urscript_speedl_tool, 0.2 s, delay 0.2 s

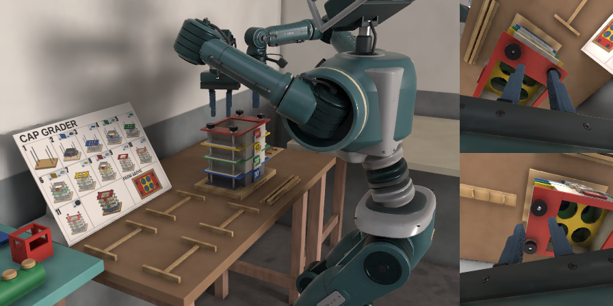R 84 336 1492, 0 100 0, -9 0 -100, 34. L -28 331 1343, 0 100 0, -99 0 16, 34. Base. Camera 584, 0 32 95, 100 0 0

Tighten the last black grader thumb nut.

speedl(in_tool([-0.020, -0.026, -0.009, 0.02, -0.03, -2.02]), a=5) # right
rq_move(176) # right
speedl(in_tool([0.031, -0.030, 0.009, 0.02, 0.02, -2.06]), a=5) # left
rq_move(177) # left
set_base([0.000, 0.000, 0.00])
